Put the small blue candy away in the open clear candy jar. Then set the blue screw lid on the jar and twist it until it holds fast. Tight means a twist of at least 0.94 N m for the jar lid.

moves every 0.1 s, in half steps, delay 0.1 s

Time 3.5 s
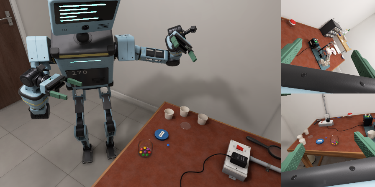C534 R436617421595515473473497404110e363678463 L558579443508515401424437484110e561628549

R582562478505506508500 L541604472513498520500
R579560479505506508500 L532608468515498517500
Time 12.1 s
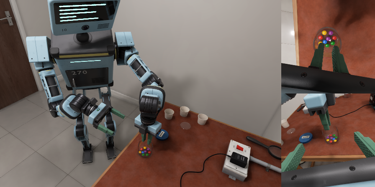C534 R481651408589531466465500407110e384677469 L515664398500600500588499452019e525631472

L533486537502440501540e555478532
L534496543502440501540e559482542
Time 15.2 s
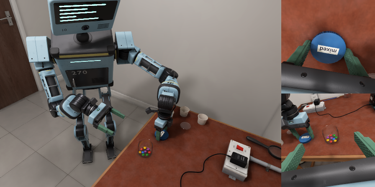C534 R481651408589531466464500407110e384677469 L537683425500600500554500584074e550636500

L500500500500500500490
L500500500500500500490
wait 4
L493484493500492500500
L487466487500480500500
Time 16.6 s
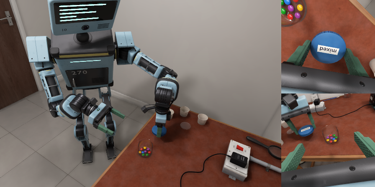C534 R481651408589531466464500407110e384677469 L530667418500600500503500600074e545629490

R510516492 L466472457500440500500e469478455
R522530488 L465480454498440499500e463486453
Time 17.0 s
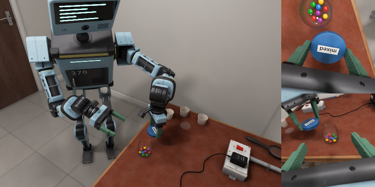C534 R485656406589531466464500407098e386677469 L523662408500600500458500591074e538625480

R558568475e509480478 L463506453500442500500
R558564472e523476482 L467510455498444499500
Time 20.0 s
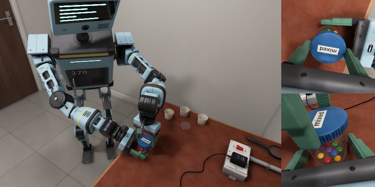C534 R517679395589531466464500407071e401649450 L513665396500600500418500557074e526625470

R500500500500500500490
R500500500500500500490
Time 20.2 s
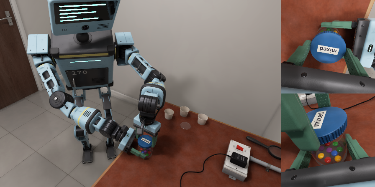C534 R517679395589531466464500407070e401649450 L513665396500600500418500557074e526625470

R500500500500500500490
hold
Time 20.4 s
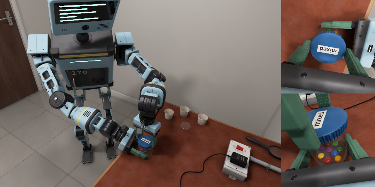C534 R517679395589531466464500407070e401649450 L513665396500600500418500557074e526625470

hold
hold
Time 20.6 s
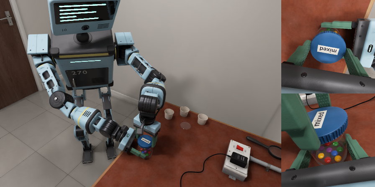C534 R517679395589531466464500407070e401649450 L513665396500600500418500557074e526625470

hold
L502510501
L503518502
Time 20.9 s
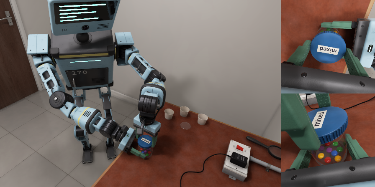C534 R517679395589531466464500407070e401649450 L513665396500600500418500557074e526626471

L503518502
L502514501
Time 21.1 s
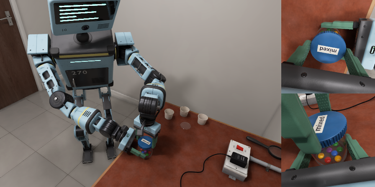C534 R517679395589531466464500407070e401649450 L514668396500600500418500557074e526627471

L500514500
L498512499
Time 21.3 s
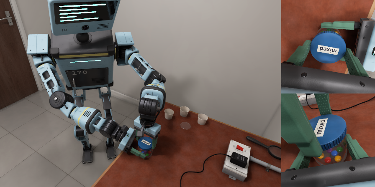C534 R517679395589531466464500407070e401649450 L514669396500600500418500557074e526627471

R499500497 L499508502
hold
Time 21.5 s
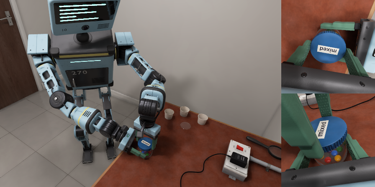C534 R517679395589531466464500407070e401649450 L513669396500600500418500557074e526628471

L500506500
hold
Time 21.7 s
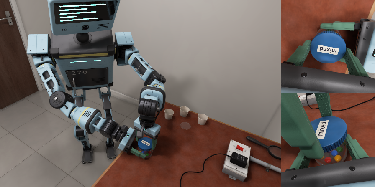C534 R517679395589531466465500406070e401649450 L513669396500600500418500557074e526628471

hold
L500506500500524500500
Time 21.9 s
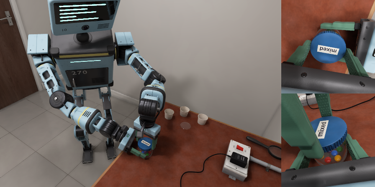C534 R517679395589531466465500406070e401649450 L513669396500600500418500557074e526628471

L499506502500552500500
L501506503502578501500
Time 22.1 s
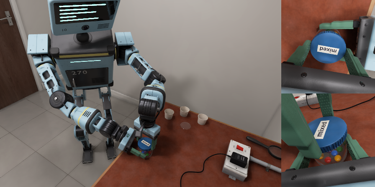C534 R517679395589531466464500407070e401649450 L513669396500600500425500567074e526628471

L501506503502596501500
L501506503502604501500e508488503
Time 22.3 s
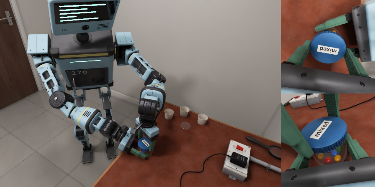C534 R517679395589531466464500407070e401649450 L513669396500600499458501591074e527627471

L501506503502606501500
L501506503502608501500
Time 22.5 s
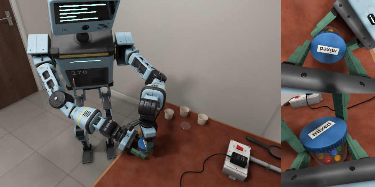C534 R517679395589531466465500407070e401649450 L514669396500600499486501599074e527626471

L501506503502608501500
L502506501503606499500
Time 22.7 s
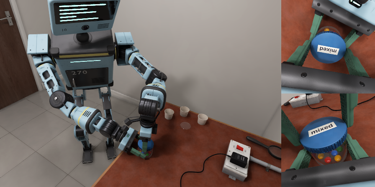C534 R517679395589531466464500407070e401649450 L514669396500600499526501597074e528625472

L502506501503606499500e501488498
L502506501503608499500
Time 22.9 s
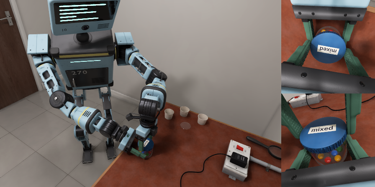C534 R517679395589531466464501407070e401649450 L514670396500600499568501573074e528624472

L502506501502608501500
L501506503501606498500
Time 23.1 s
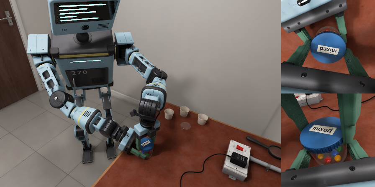C534 R517679395589531466464501407070e401649450 L514670396499600499592501540074e528623472

L501506503501606498500
L499506502503606499500e499490497
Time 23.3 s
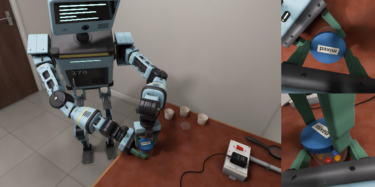C534 R517679395589531466464500407070e401649450 L514670396500600499600500502074e529623472

L499506502503608499500
L499506502501608498500
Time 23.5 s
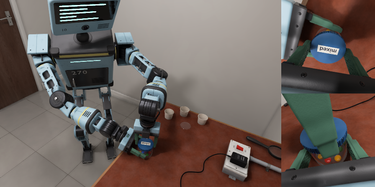C534 R517679394589531466464501407070e401649450 L514670396500600499593500463074e529621472

L499508502501606498500
R500498500499500502500 L499508502501606498500
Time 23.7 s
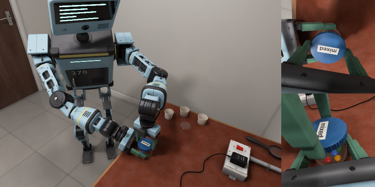C534 R517679394589530466464501407070e401649450 L514670396500600499572500430074e529621472

L501508503501608498500e503492499
L501510503501608498500
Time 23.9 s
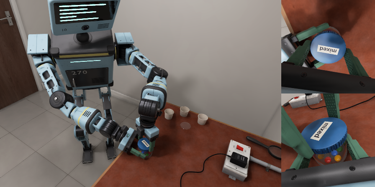C534 R517679395589531466464500407070e401649450 L513670396500600499539499408074e529620472

L501510503501606498500
L501512503501606498500
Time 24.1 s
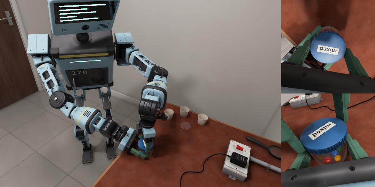C534 R517679395589531466464500407070e401649450 L513670396500600499501499400074e530620472

L501512503501604498500
L501514503501586498500
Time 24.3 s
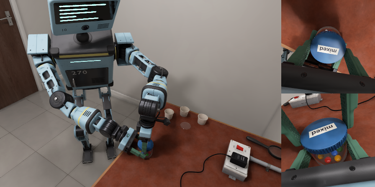C534 R517679394588531465463500407070e402649450 L514670396500600499465499406074e529620472

L501514503503566499500
L503514502503540499500e500496500
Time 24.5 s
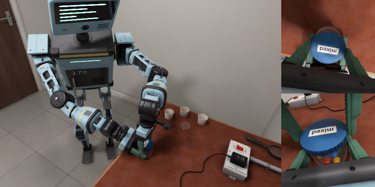C534 R517679394588531464462500407069e403649451 L513670396499600499445499416074e529620472

R495500504500496500490
R495500504500494500490 L502514504
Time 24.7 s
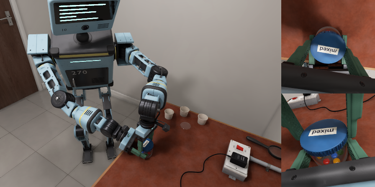C534 R517679394588531463461500408068e403649451 L513670396500600500441499419074e529619471

R495500504499494502490
hold
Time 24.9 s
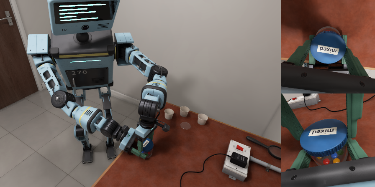C534 R518679394588531463461500408068e403649451 L513670396500600499441499419074e529619471

hold
L502514504501510498500
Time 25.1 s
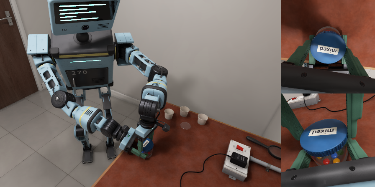C534 R518679394588531463461500408068e403649451 L513670396499600499441499419074e529619472

hold
hold
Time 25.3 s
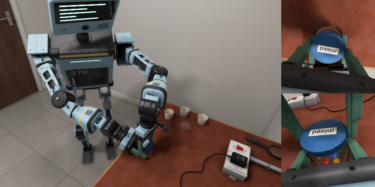C534 R518679394588530463461500408068e403649451 L513670396500600499441499419074e529619472

L501508503503504499500
L501504503503502499521
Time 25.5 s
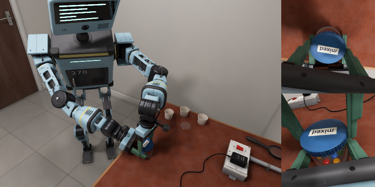C534 R518679394588530463462500408068e403649451 L513670396500600499441499419074e529619472

L501502503501502498500
L499500502500502500500
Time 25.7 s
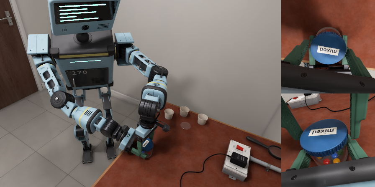C534 R517679394589531465464499407068e402649450 L513670396500600500442500419095e530619472

hold
R500500500500500500532 L500500500
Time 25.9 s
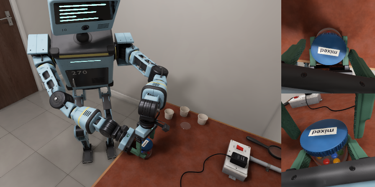C534 R517679394589531466464499407068e401649450 L513670396500600500441500419095e530619472

hold
hold
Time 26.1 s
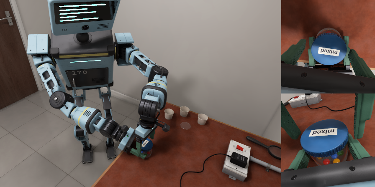C534 R517679394589531466464499407088e401649450 L513670396500600500441500419095e530619472

hold
L500496500
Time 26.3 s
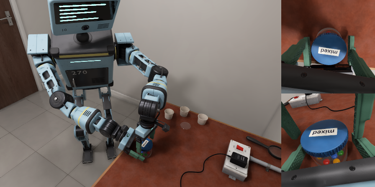C534 R517679394589531465464499407100e401649450 L513670396500600500441500419095e530619472

L500480500
R498500503 L498458503
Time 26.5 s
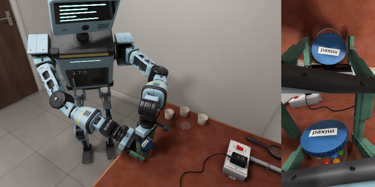C534 R517679394589531465464499407100e401649450 L513669396500600500441500419095e530618472

R484496511 L497436512
R463488517 L496422521
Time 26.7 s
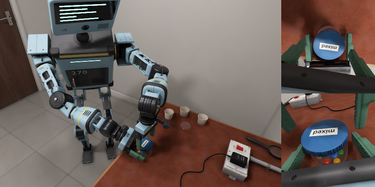C534 R516678395589531466464499407100e399652450 L513662397500600500441500419095e531615472

R441476522501500498500 L494426532
R429464526 L491436541
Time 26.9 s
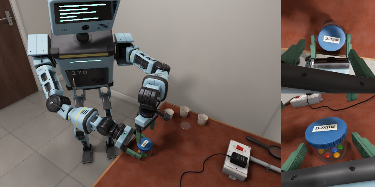C534 R509676398589531466464500407100e391658450 L512653401500600499441499419095e533612474

R426450527e418536495 L492452542
R430434525e426518489 L494464536
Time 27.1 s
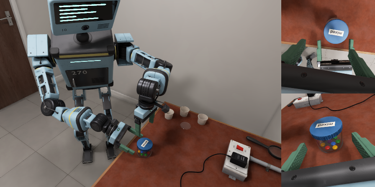C534 R501671400589531465464500407100e382663450 L511648405500600499441499419095e536611476

R442440520e444510491 L497480524
R458456518 L498494511
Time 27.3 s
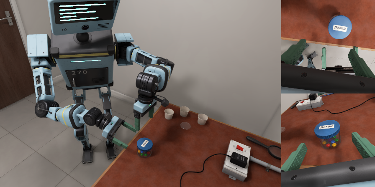C534 R494664403589530465464500407100e376664449 L511645408500600499441499419095e538610478

R478474512
R492490505
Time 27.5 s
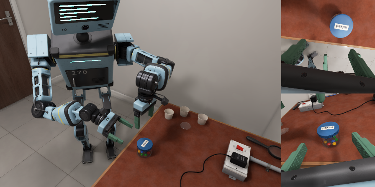C534 R491661404589531465464500407100e373665449 L511645408500600500441500419095e538610478

hold
R502500501
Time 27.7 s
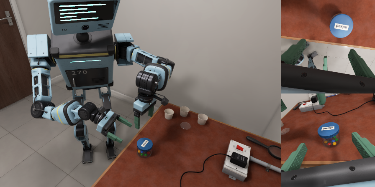C534 R491660404589531466464500407100e373665449 L511645408500600500441500419095e538610478

hold
hold
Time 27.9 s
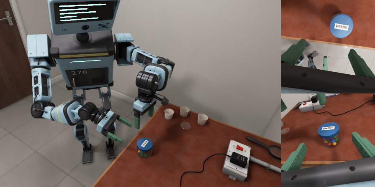C534 R491660404589531466464500407100e373665449 L511645408500600500441500419095e538610478

hold
hold
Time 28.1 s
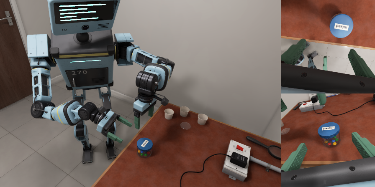C534 R491660404589531466464500407100e373665449 L511645408500600500441500419095e538610478

hold
hold
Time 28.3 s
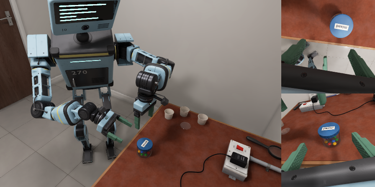C534 R491660404589531466464500407100e373665449 L511645408500600500441500419095e538610478

done
